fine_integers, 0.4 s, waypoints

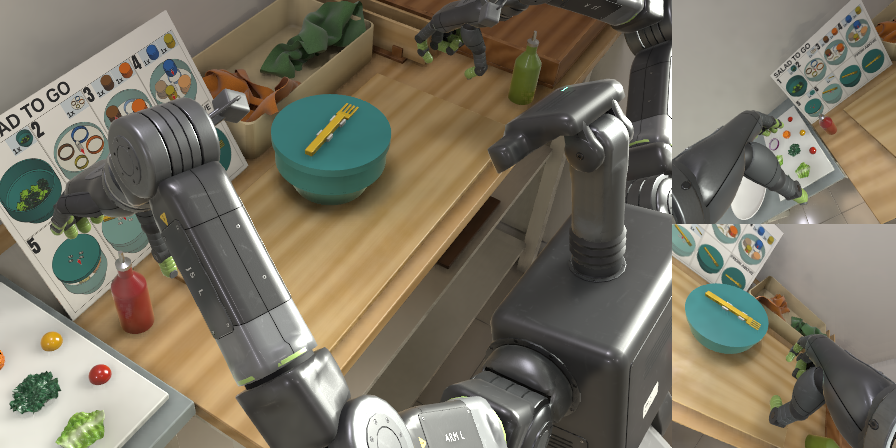R 450 -249 213, 0 0 -100, 100 5 0, 39, tips 15 10 114, 15 84 116, 6 44 74, -10 40 66, -21 39 60. L 470 398 334, 0 0 -100, -100 0 0, 96, tips 15 12 123, 21 -106 124, 4 -106 125, -13 -107 122, -28 -104 102. Base. Camera -46 742 962, 41 -57 -71, -80 -60 2
45000,-24876,21323,-21616,-22778,-59,3870,1507,1024,11412,1490,8429,11619,642,4361,7392,-987,3979,6606,-2126,3866,5983,47047,39778,33374,22205,-22191,-1,9600,1503,1198,12309,2112,-10565,12424,398,-10618,12530,-1256,-10692,12154,-2815,-10437,10222,0,0,0

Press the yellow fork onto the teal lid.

44749,-25273,21337,-21735,-22733,13,4049,1499,920,11528,1495,8419,11653,643,4315,7376,-993,4055,6535,-2109,3861,5985,47025,39790,33383,22211,-22197,22,9600,1501,1197,12309,2112,-10565,12424,398,-10618,12530,-1257,-10691,12154,-2816,-10437,10222,-15,-24,-2
